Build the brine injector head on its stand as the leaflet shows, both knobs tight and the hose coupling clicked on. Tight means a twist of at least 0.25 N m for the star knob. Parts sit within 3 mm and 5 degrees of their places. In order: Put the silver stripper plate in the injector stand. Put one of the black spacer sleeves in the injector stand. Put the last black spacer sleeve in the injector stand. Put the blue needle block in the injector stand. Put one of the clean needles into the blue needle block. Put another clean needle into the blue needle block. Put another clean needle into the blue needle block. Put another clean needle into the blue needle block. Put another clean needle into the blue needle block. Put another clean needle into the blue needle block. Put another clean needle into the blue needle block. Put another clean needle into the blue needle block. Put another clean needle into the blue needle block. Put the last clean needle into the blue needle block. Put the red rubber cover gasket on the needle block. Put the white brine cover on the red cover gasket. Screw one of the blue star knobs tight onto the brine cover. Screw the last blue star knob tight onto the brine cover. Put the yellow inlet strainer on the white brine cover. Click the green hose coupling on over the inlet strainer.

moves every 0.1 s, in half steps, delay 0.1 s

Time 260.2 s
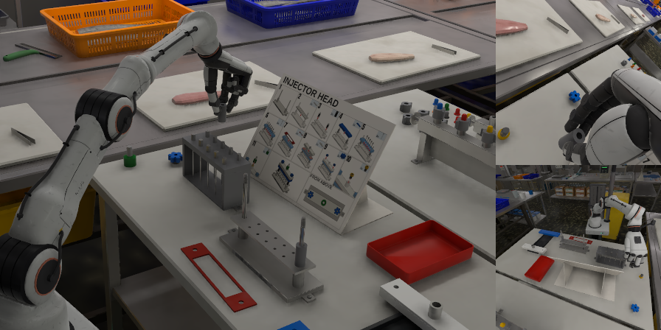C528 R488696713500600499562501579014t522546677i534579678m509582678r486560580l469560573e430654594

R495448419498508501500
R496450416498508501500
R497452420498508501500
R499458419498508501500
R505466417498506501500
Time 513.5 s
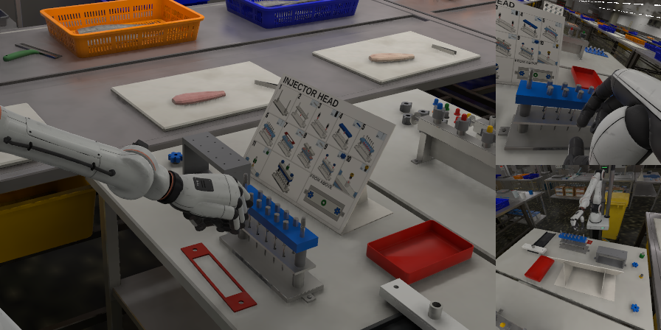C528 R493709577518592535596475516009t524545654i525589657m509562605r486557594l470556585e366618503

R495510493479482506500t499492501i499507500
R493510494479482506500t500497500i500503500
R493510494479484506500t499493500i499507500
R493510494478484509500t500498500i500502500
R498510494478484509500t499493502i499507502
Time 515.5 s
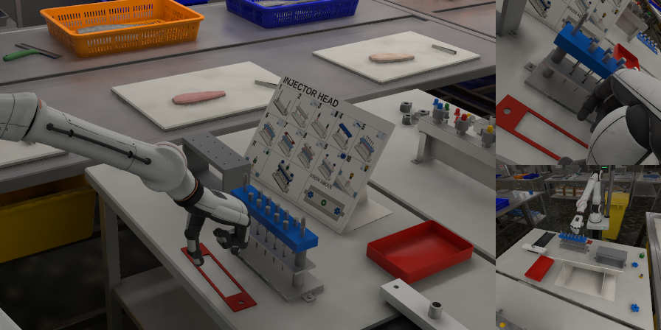C528 R491725572500600499586501550041t522523675i522609675m509562605r486557593l470556584e381617510

R500518500t500506500i500495500m500500499r500500499l500500499
R498520501498500501500t499499499i500498494m500500501r500501500l500501500
R499520503t499500495i500498491
R501520504i500500491r500500501l500500501
R501516502t500503490i501499494
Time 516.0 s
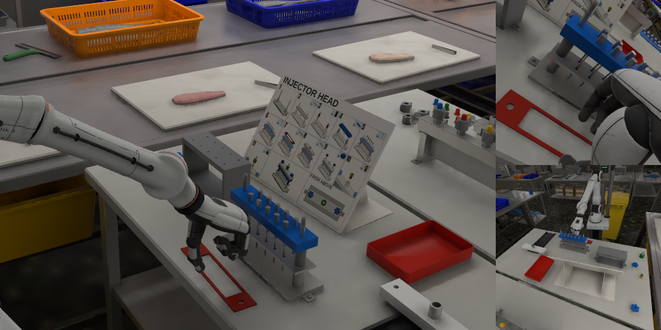C528 R491731573499600498586502550037t521525670i522605665m509562606r486557594l470556584e384618511

R500512500t501504490
R500508500t501505497i501497499m500500499r500500499l501500499
Rt500506500i501494498m500500496r500500496l501500496
Rt500500498i500501500m501500500r499500500l501500500
Rt500501498i500500499m501500500r500500501l500500501
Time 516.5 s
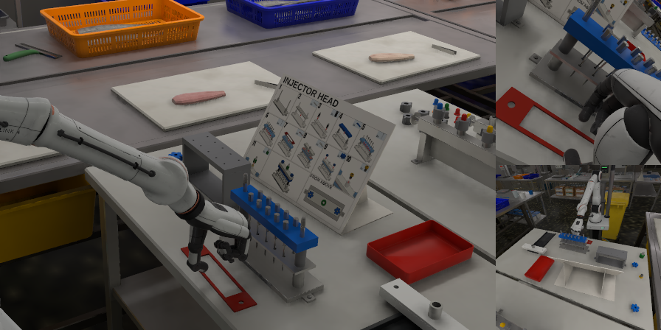C528 R491733573499600498586501550027t522532663i523599660m509562603r486557592l470556583e386618512

Rt500497497i499504500m500500502
Rt501499498
Rt501499498
R500500500
hold
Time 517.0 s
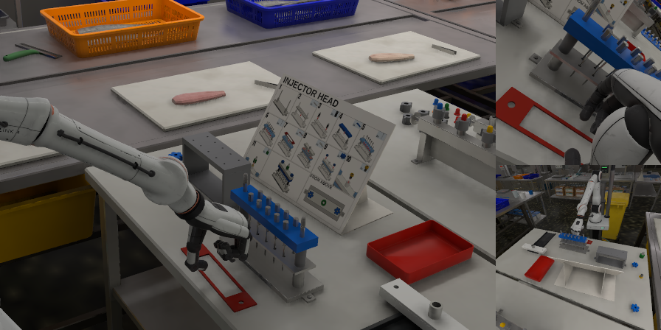C528 R491733573499600498586501550031t523530658i522603660m509562605r486557594l470556584e385618512

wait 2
R497500499
R497504499
R498508501
R498512501
R498514501
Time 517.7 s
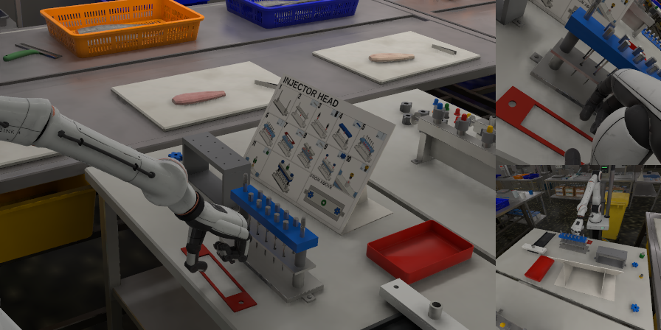C528 R491734573499600498586501550031t523530658i522603660m509562605r486557594l470556584e386618513

R498512501502500499500
R498510501
R498512501
R498512501
R497512499
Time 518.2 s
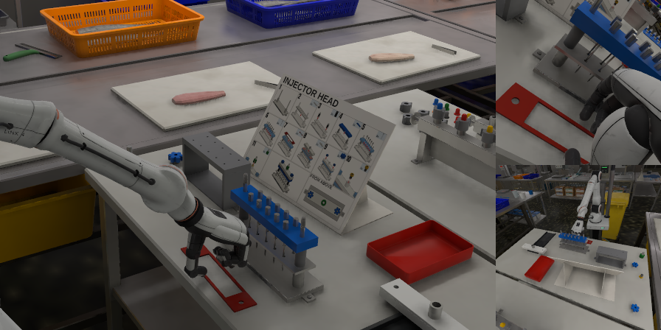C528 R491738574500600499586501550031t523530658i522603660m509562605r486557594l470556584e388618514

R499508498
R500506500
hold
hold
hold
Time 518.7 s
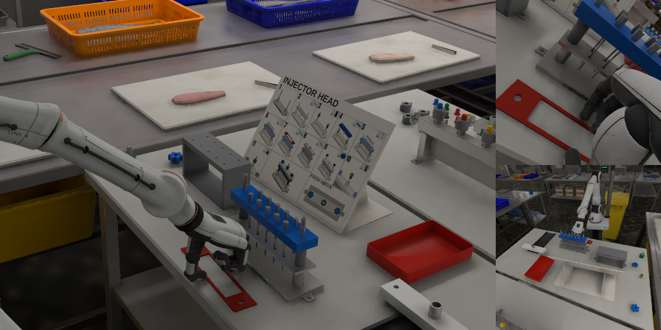C528 R491741574499600499586501550031t523530658i522603660m509562605r486557594l470556584e389618514

Rt501505497i501495497
hold
hold
Rt499500501i500499500
Rt499502501i500497500m500500497r500500497l500500498
Rm500500495r500500496l501500496
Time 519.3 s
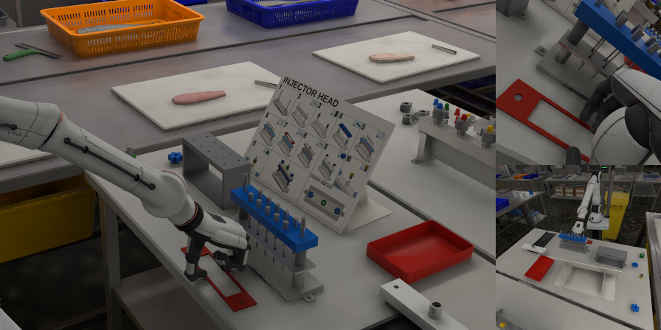C528 R490741574499600499586501550028t523532657i523601658m509562605r486557593l470556584e389618514

Rt500503499i500497499r500500496
Rm500500495r500500496l501501496
Rm500500496r500500496l501501496
Rm500500496r500501496
Rm500500496r500501496l500501497
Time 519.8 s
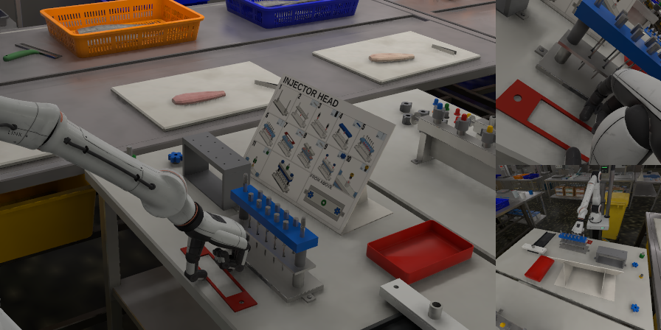C528 R491741574499600499586501550028t523532657i523601658m509562597r486557587l470557578e389618514

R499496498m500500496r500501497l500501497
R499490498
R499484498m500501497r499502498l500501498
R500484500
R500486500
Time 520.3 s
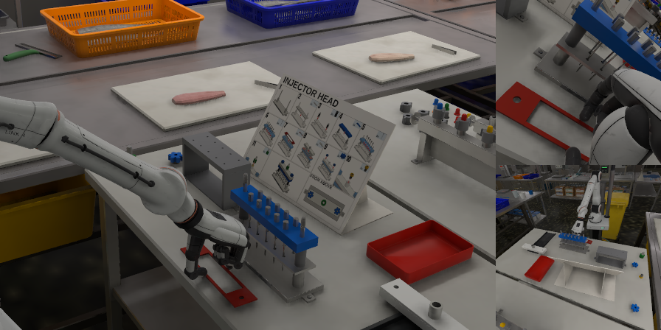C528 R490738574500600499586501550029t523532657i523601658m509562592r486559583l470558574e388618514

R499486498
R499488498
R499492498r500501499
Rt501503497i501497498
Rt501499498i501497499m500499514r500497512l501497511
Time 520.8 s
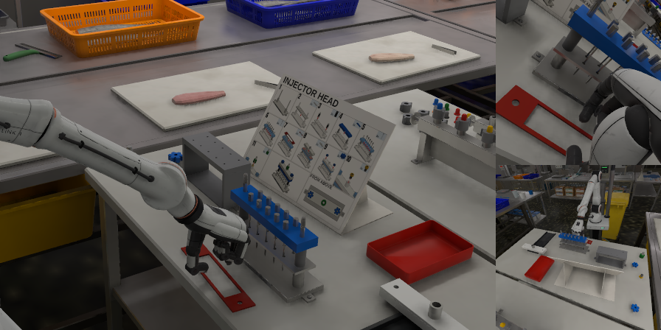C528 R490736574500600499586501550025t523535656i524598657m509563591r486560582l469559574e386618513

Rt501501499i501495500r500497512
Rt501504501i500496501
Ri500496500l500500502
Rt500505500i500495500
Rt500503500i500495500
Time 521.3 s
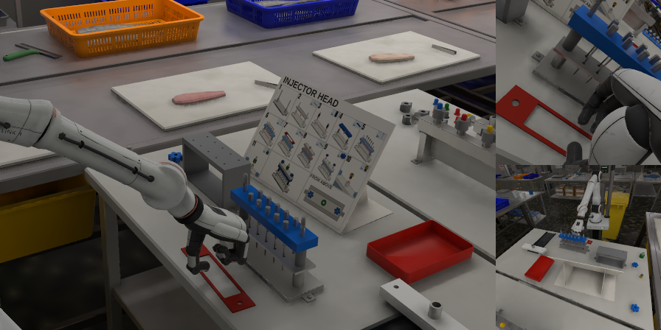C528 R490736574499600499586501550016t524539655i524592657m509562605r486557594l470555585e386618513

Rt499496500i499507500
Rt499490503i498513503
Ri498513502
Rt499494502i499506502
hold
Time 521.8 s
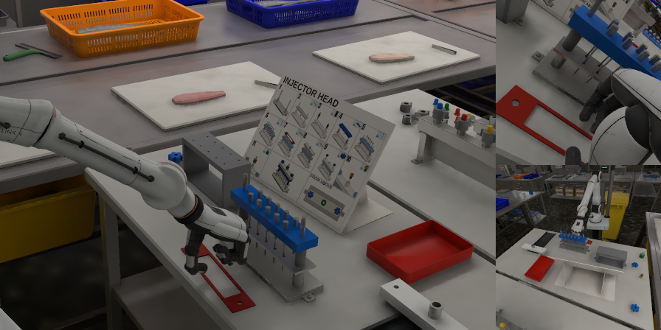C528 R490736574500600499586501550029t523532657i523602659m509562605r486557594l470555585e386618513

hold
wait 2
R500502500
R500504500
R500508500500502500500
R499510498
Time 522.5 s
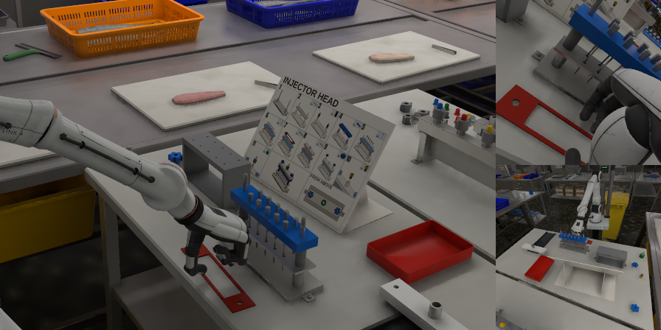C528 R491737574499600499587501550031t523530658i523603659m509562605r486557594l470555585e387618513

R497512499
R499514498500502500500
R500514500
R500512500
R499508498t499500500
